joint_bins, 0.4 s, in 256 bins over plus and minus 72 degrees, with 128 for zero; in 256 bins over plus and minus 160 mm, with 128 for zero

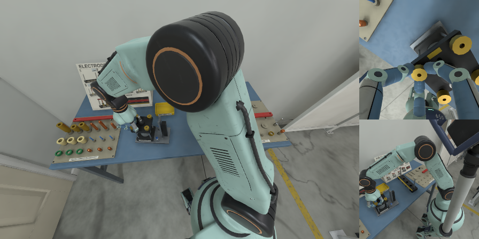R joints -32 23 96 -5 54 131, 426 267 1009, 0 0 -100, -11 -99 0, 17, tips 0 -17 146, 16 8 146, -13 8 145. Torso joints 280. Base. Head -24 54. Camera 40 181 1520, 53 -24 -81, -41 -91 0

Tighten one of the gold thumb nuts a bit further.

128 128 128 128 128 143 28 128 128 128 128 128 128 128 128 128 128 128 128 128 128 128
